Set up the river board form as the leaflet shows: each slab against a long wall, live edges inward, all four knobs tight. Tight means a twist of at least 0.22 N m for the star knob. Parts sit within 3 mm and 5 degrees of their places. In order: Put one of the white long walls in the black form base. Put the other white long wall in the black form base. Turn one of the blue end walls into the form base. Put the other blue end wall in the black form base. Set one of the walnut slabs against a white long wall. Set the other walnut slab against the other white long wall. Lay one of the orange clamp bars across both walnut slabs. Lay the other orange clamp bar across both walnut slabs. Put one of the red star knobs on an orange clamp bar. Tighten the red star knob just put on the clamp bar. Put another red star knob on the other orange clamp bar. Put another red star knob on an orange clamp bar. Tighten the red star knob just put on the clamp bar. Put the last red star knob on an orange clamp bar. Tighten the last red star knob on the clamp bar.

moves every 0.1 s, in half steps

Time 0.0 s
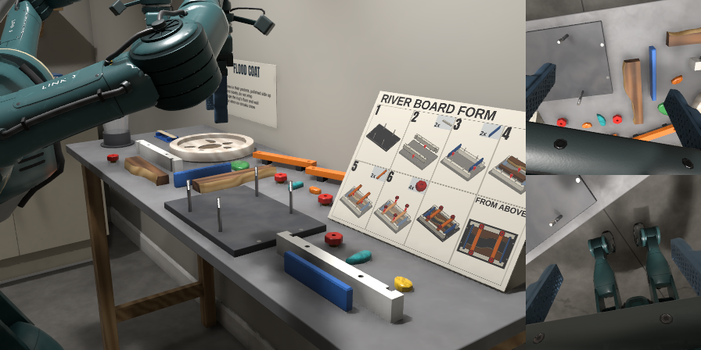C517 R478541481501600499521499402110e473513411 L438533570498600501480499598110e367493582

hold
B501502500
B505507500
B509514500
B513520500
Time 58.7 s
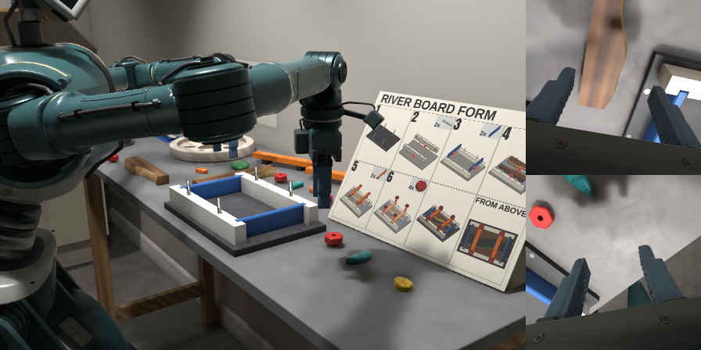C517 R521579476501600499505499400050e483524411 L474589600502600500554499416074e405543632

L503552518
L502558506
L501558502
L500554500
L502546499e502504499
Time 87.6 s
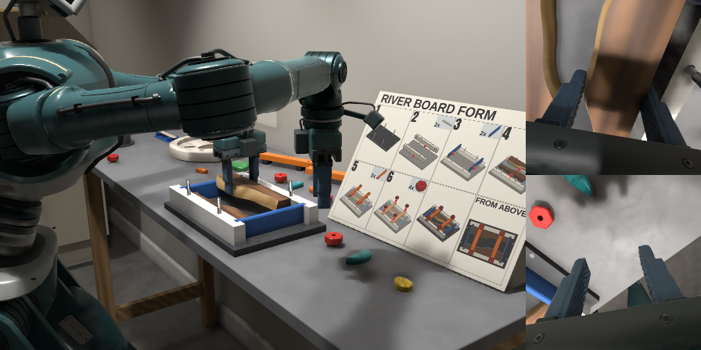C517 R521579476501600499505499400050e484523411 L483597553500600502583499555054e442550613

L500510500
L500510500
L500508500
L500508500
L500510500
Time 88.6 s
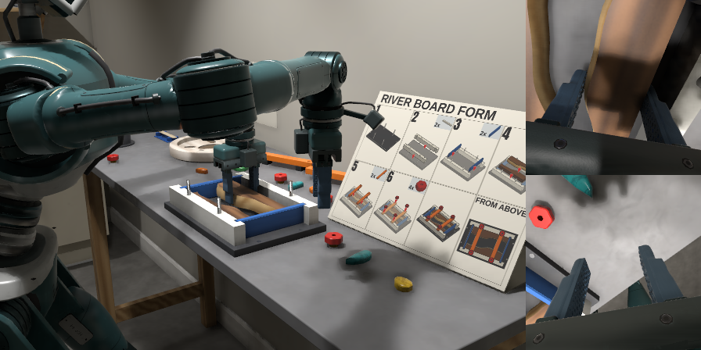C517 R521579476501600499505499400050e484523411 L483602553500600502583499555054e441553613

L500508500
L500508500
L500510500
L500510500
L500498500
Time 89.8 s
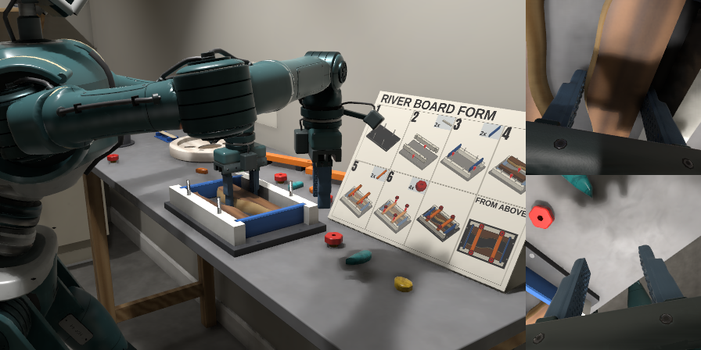C517 R521579476501600499505499400050e484523411 L483605553500600502583499555055e441554613

hold
hold
hold
hold
L500488500
L500474500
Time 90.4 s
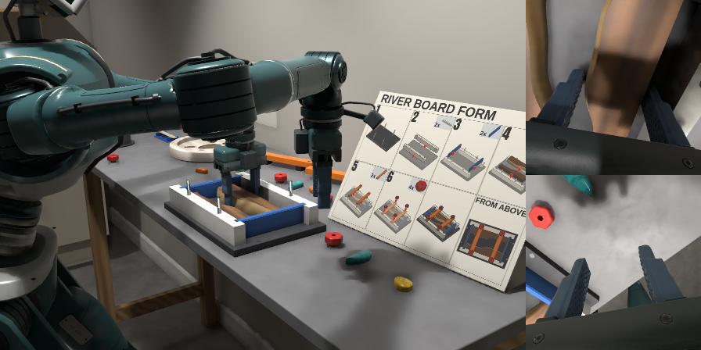C517 R521579476501600499505499400050e484523411 L483603553500600502583499555059e441553613

L500466500
L500464500501500502504
L502466499
L503472497500500500517
L509480494
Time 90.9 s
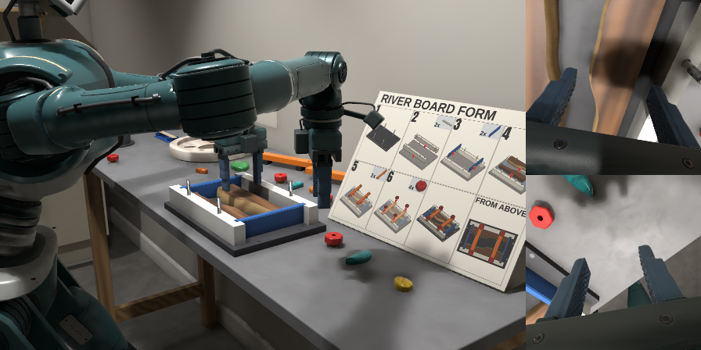C517 R521579476501600499505499400050e484523411 L484594552500600502583499556076e443550613

L514488492500502500524
L519494495
L522498496500502500522
L524500496
L524504496
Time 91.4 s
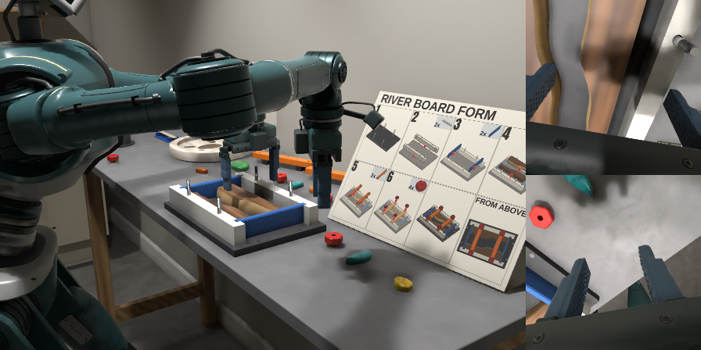C517 R521579476501600499505499400050e484523411 L489593551499600502584499554110e446549610

L520506497
L515506496500502500500
L510504497
L504504499
hold
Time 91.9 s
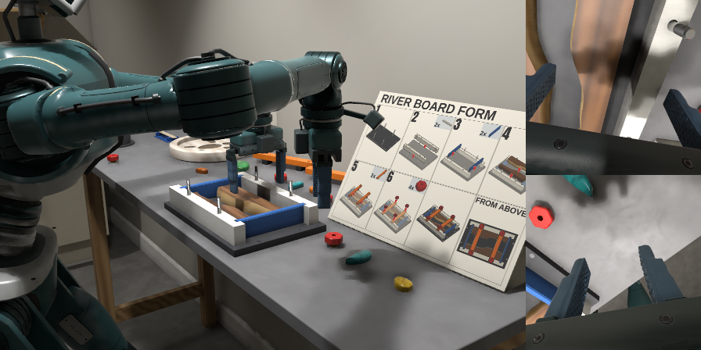C517 R521579476501600499505499400050e484523411 L492594550499600502584499554110e448549608

hold
L502500499
hold
L500500500
L500504500
L500510500
L500512500
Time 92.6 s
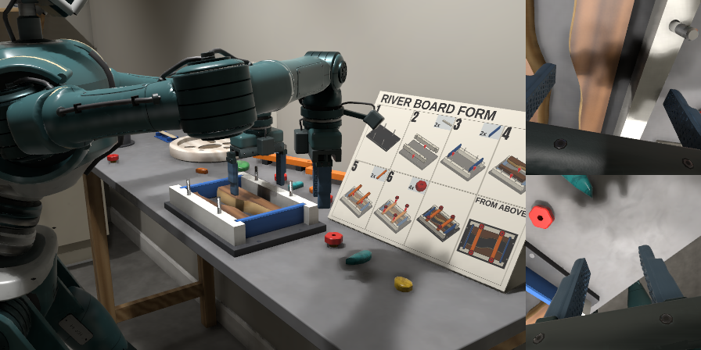C517 R521579476501600499505499400050e484523411 L492596550499600502584499554110e448550608

L500510500
L501510502
L501512502
L500512500
L499512498
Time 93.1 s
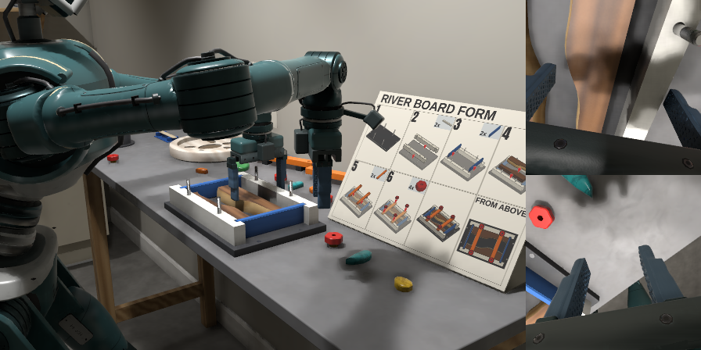C517 R521579476501600499505499400050e484523411 L493598550499600502584499554110e447551608

L499510498
L500510500
L500510500
L500512500
L500512500
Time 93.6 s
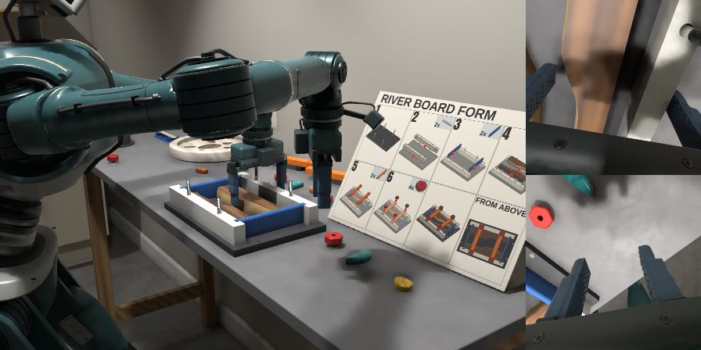C517 R521579476501600499505499400050e484523411 L493602550500600502584499554110e447553608

L498510501
L498510501
L501510502
L505506503
L507502504
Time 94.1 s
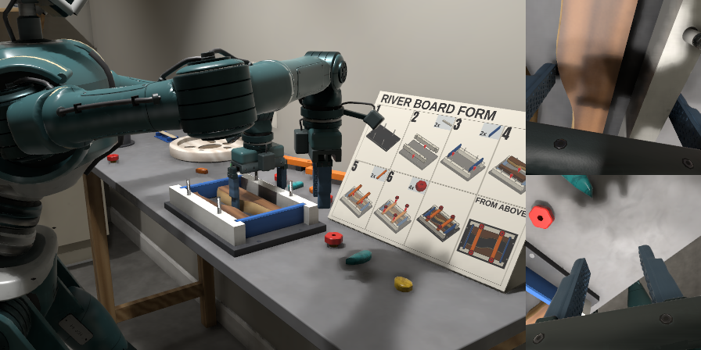C517 R521579476501600499505499400050e484523411 L493604551499600502584499554110e447554608

L507498504
L507498504
L507498504
L509498504
L509500504
